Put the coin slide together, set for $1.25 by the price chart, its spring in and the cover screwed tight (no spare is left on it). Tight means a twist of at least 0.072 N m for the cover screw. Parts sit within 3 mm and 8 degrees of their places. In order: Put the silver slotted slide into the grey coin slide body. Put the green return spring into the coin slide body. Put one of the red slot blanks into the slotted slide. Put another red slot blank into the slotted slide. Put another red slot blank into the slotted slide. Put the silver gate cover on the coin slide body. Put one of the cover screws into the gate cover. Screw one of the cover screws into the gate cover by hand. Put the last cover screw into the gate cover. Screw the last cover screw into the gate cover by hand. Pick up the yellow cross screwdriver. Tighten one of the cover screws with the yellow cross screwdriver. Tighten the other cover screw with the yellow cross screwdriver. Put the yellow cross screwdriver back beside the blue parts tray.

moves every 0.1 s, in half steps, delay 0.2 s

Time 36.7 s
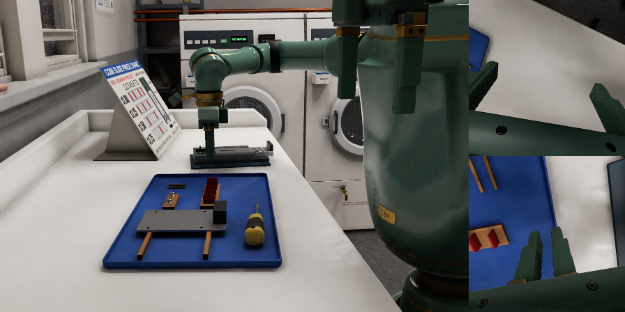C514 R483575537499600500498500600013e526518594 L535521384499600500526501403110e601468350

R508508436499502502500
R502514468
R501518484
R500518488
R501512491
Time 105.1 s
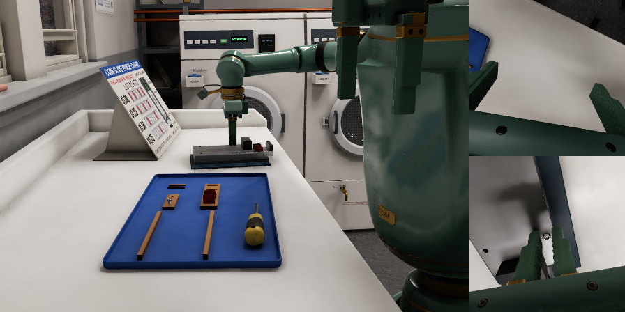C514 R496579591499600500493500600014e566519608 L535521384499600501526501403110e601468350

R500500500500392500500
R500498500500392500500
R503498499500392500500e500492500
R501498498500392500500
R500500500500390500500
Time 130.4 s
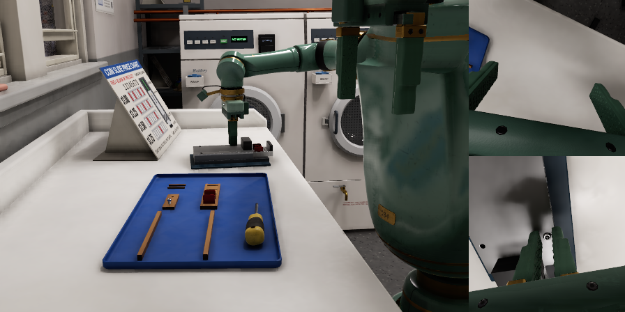C514 R496580591499600500473500596014e566518608 L535521384499600501526501403110e601469350

R500500500500390500500e502496501
R502500501498392499500
R502498501498392499500
R503500499500392500500e500494500
R501500498500392500500
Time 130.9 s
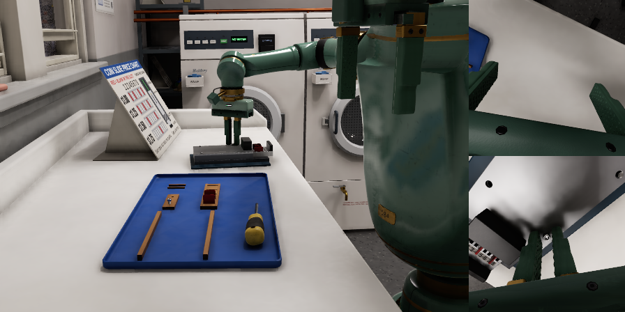C514 R496580591500600499405500531014e566516608 L535521384499600501526501403110e601469350

R500500500500390500500
R500498500500392500500e496496500
R500498500500400500500
R500500500500434500500
R500500500500474500500
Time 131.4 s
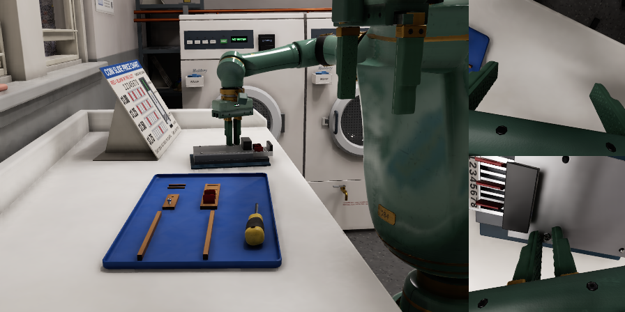C514 R496580591501600499421500439014e566514608 L535521384499600501526501403110e601469350

hold
hold
R502500501500500500497
R502500501500500500496
hold
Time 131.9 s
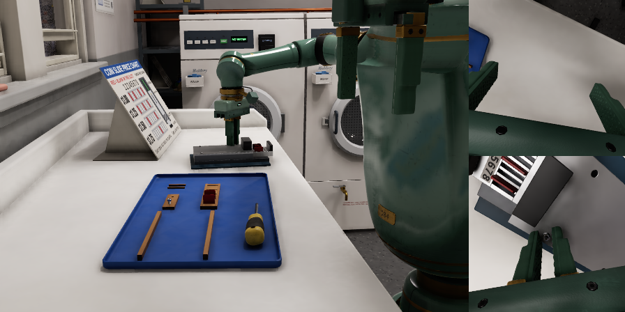C514 R496580591501600499442500418014e566514608 L535521384499600501526501403110e601469350

R500500500500500500497
hold
hold
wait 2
R500500500500542500500
R500500500500582500500
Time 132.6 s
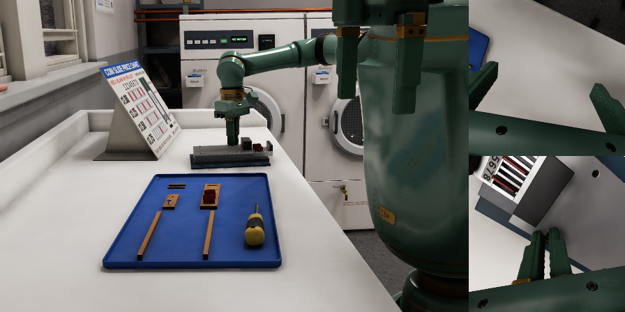C514 R496580591501600499442500418008e566514608 L535521384499600501526501403110e601469350

R500500500500600500500e500508500
R500500500500602500500
R500500500500602500500
R500500500500602500500e502512501
R500500500502602501500
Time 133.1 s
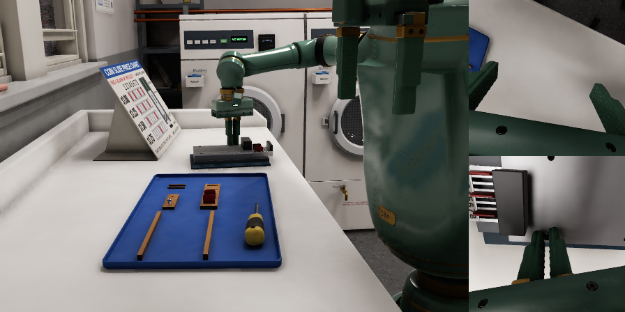C514 R496580591501600499405501470008e566515608 L535521384499600501526501403110e601469350

R500500500502602501500
R500500500500600500500
R500500500499594502500e500510500
R500500500499560502500
R500500500500524500500
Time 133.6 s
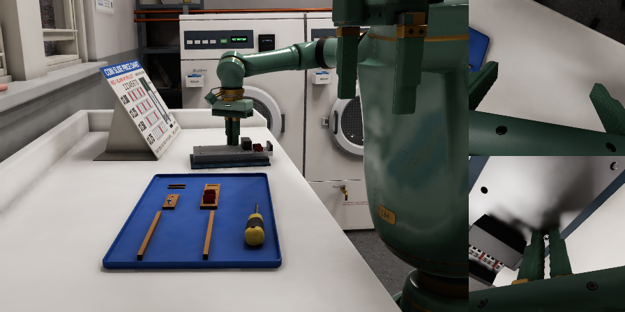C514 R496580591500600499418500557008e566516608 L535521384499600501526501403110e601469350

hold
hold
R500500500500540500500
R500500500500582500500
R500500500500600500500e503510502
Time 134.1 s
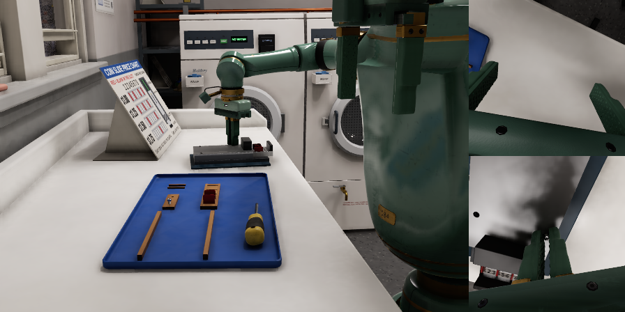C514 R496580591499600499436500577008e566518608 L535521384499600501526501403110e601469350

R500500500500602500500
R500500500500602500500
R502500501502602501500
R502500501502604501500e502510501
R500500500500604500500
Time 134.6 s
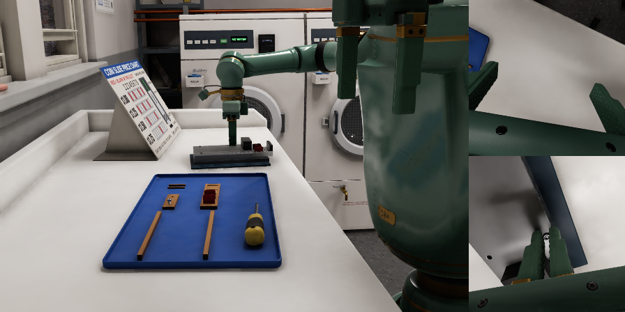C514 R496580591499600500514500599008e566519608 L535521384499600501526501403110e601469350

R500500500500602500500
R500500500500602500500e500512500 Le500498500
R500500500500602500500
R501500498500602500500
R501500498500602500500e499510497
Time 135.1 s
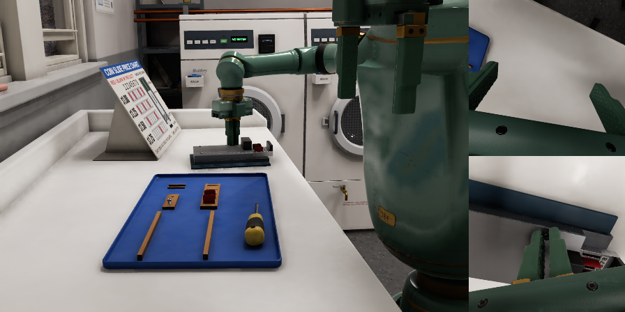C514 R497580591499600501588500548008e566521608 L535521384499600501526501403110e601469350

R501500498500604500500
R500500500500604500500
R500500500500596500500e501514498
R500500500500562500500
hold
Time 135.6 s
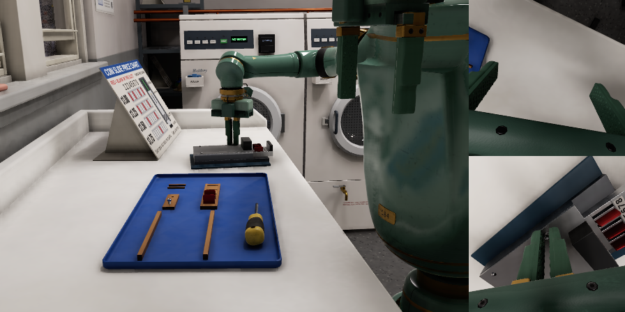C514 R496580590500600502591500458008e566523608 L535521384499600501526501403110e601469350

hold
hold
R502500501500538500500
R502500501500578500500
R500500500500596500500e499516497
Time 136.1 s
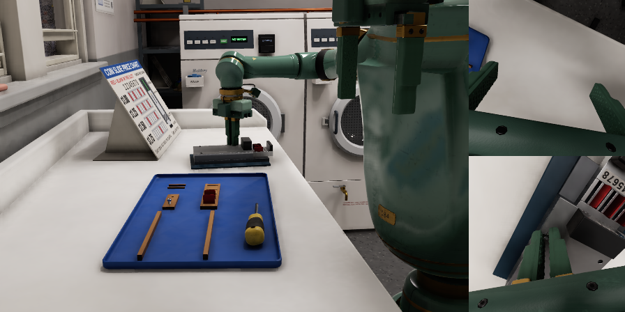C514 R496580590501600501576500435007e566525608 L535521384499600501526501403110e601469350

R501500498500590500500
R501500498499558502500
hold
hold
hold
